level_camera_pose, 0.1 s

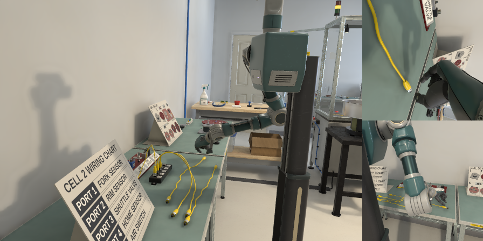R 146 486 1628, 26 73 64, -93 0 38, 14, tips 15 27 125, 15 69 127, 6 43 74, -10 40 66, -22 39 59. Base. Camera 535, 1 18 98, 100 -3 0
R536621657526573564407500538014t500500500i500500500m500500500r500500500l500500500 B500500500

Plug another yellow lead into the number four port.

R537625657527571565408500539014i499500500r500501499l501500500
